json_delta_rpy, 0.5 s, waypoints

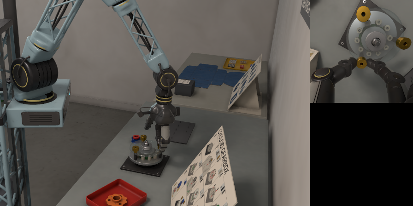R 549 -171 100, 0 0 -100, -11 99 0, 19, tips 0 -22 176, 30 126 156, 0 20 179, -30 126 155. Camera 334 -1448 792, 13 92 -37, 99 -12 5

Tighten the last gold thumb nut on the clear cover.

{"arm": {"position": {"x": -0.9, "y": 1.0, "z": 0.8}, "rotation": {"roll": -0.4, "pitch": -0.1, "yaw": -59.6}, "grip": 0.02, "thumb": {"thumb_x": 0.0, "thumb_y": 10.7, "thumb_z": -3.8}, "index": {"index_x": 0.0, "index_y": -0.6, "index_z": 0.5}, "middle": {"middle_x": 0.0, "middle_y": -11.2, "middle_z": -3.6}, "ring": {"ring_x": 0.0, "ring_y": -0.6, "ring_z": 0.5}}}
